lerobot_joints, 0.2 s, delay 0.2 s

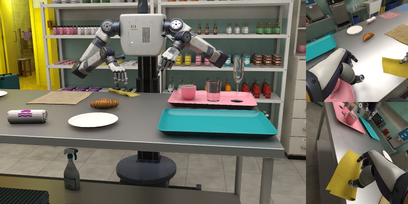R joints 13 36 -38 136 32 -73 9, 391 -67 950, 12 8 -99, 65 75 14, 47, tips 16 4 124, 15 88 125, 7 44 74, -9 40 66, -21 39 60. L joints 25 53 -22 128 61 -73 46, 470 177 1052, -7 -41 -91, -98 17 0, 32, tips 15 -14 124, 15 -79 125, 6 -44 74, -10 -40 66, -22 -39 60. Torso joints 771. Base. Camera 2134 417 1288, -96 -16 -24, -17 99 -1
{"right_j1.pos": 13.2, "right_j2.pos": 36.0, "right_j3.pos": -38.0, "right_j4.pos": 136.0, "right_j5.pos": 32.0, "right_j6.pos": -72.6, "right_j7.pos": 8.9, "right_grip.pos": 49, "right_thumb_x.pos": 15.8, "right_thumb_y.pos": 3.8, "right_thumb_z.pos": 124.0, "right_index_x.pos": 15.1, "right_index_y.pos": 88.2, "right_index_z.pos": 125.3, "right_middle_x.pos": 6.7, "right_middle_y.pos": 43.6, "right_middle_z.pos": 74.1, "right_ring_x.pos": -9.5, "right_ring_y.pos": 40.5, "right_ring_z.pos": 65.9, "right_little_x.pos": -21.3, "right_little_y.pos": 39.4, "right_little_z.pos": 59.7, "left_j1.pos": 25.5, "left_j2.pos": 53.4, "left_j3.pos": -21.9, "left_j4.pos": 128.3, "left_j5.pos": 61.2, "left_j6.pos": -72.7, "left_j7.pos": 46.2, "left_grip.pos": 34, "left_thumb_x.pos": 14.9, "left_thumb_y.pos": -14.0, "left_thumb_z.pos": 124.3, "left_index_x.pos": 15.2, "left_index_y.pos": -79.2, "left_index_z.pos": 125.3, "left_middle_x.pos": 6.2, "left_middle_y.pos": -43.8, "left_middle_z.pos": 74.1, "left_ring_x.pos": -10.2, "left_ring_y.pos": -40.4, "left_ring_z.pos": 66.1, "left_little_x.pos": -21.7, "left_little_y.pos": -39.2, "left_little_z.pos": 59.8, "t1.pos": 770.8, "forward.pos": 0.0, "left.pos": 0.0, "turn_left.pos": 0.0}

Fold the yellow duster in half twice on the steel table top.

{"right_j1.pos": -8.4, "right_j2.pos": 52.3, "right_j3.pos": -27.7, "right_j4.pos": 141.7, "right_j5.pos": 28.8, "right_j6.pos": -38.6, "right_j7.pos": 3.1, "right_grip.pos": 46, "right_thumb_x.pos": 15.2, "right_thumb_y.pos": 6.2, "right_thumb_z.pos": 124.1, "right_index_x.pos": 15.0, "right_index_y.pos": 86.6, "right_index_z.pos": 125.2, "right_middle_x.pos": 6.6, "right_middle_y.pos": 43.5, "right_middle_z.pos": 74.1, "right_ring_x.pos": -9.5, "right_ring_y.pos": 40.5, "right_ring_z.pos": 65.9, "right_little_x.pos": -21.1, "right_little_y.pos": 39.5, "right_little_z.pos": 59.8, "left_j1.pos": 25.4, "left_j2.pos": 53.4, "left_j3.pos": -21.9, "left_j4.pos": 128.4, "left_j5.pos": 61.1, "left_j6.pos": -72.7, "left_j7.pos": 46.2, "left_grip.pos": 34, "left_thumb_x.pos": 15.3, "left_thumb_y.pos": -13.8, "left_thumb_z.pos": 124.5, "left_index_x.pos": 15.6, "left_index_y.pos": -80.0, "left_index_z.pos": 125.8, "left_middle_x.pos": 6.2, "left_middle_y.pos": -43.8, "left_middle_z.pos": 74.2, "left_ring_x.pos": -10.3, "left_ring_y.pos": -40.9, "left_ring_z.pos": 66.0, "left_little_x.pos": -21.5, "left_little_y.pos": -39.3, "left_little_z.pos": 59.9, "t1.pos": 770.9, "forward.pos": 0.0, "left.pos": -0.2, "turn_left.pos": 0.0}
